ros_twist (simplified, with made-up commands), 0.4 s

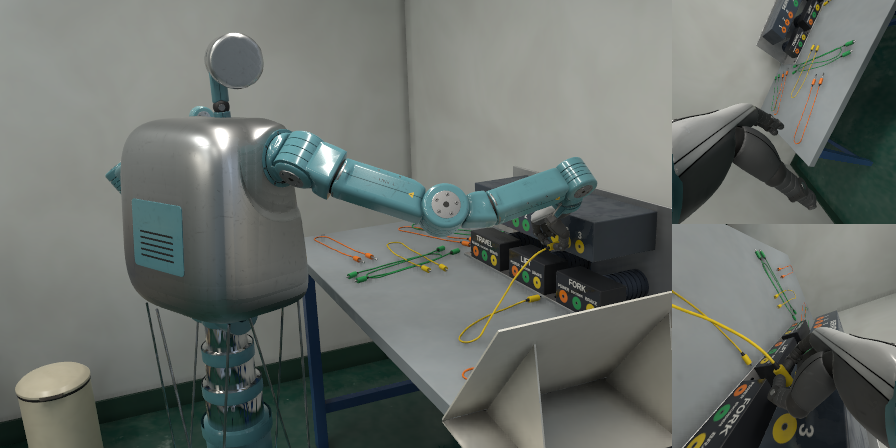R 495 -593 157, 32 -12 -94, 40 92 2, 3, tips 20 33 107, 18 58 108, 6 45 63. L 438 382 262, 18 17 -97, -68 73 0, 96, tips 15 12 123, 21 -106 124, 4 -106 125. Base. Camera -920 -1196 653, 72 64 -26, 65 -76 -7

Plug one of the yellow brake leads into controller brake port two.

right_twist: {linear: {x: 0.032, y: -0.018, z: -0.001}, angular: {x: 0.03, y: 0.02, z: -0.11}}
right_gripper: {position: 0.000}
right_thumb: {thumb_x: 0.000, thumb_y: 0.000, thumb_z: 0.000}
right_index: {index_x: 0.000, index_y: 0.000, index_z: 0.000}
right_middle: {middle_x: 0.000, middle_y: 0.000, middle_z: 0.000}
left_twist: {linear: {x: 0.000, y: 0.000, z: 0.000}, angular: {x: 0.00, y: 0.00, z: 0.00}}
left_gripper: {position: 0.096}
left_thumb: {thumb_x: 0.000, thumb_y: 0.000, thumb_z: 0.000}
left_index: {index_x: 0.000, index_y: 0.000, index_z: 0.000}
left_middle: {middle_x: 0.000, middle_y: 0.000, middle_z: 0.000}
cmd_vel: {linear: {x: 0.000, y: 0.000}, angular: {z: 0.000}}
